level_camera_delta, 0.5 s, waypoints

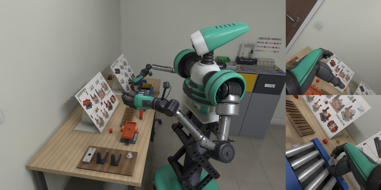R -28 763 1543, 1 100 0, -95 1 -31, 34, tips 15 22 124, 23 71 125, 6 71 125, -10 40 64, -22 40 56. L -27 460 896, -36 10 93, 93 2 36, 96, tips 15 12 123, 21 -106 124, 4 -106 125, -13 -107 122, -28 -104 102. Base. Camera 1686, 1 47 88, 100 -3 0

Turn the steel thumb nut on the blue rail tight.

R499500501498372501492t500505500i500496500m500496500r500500502l501499503 L500500500500500500500 B500500500
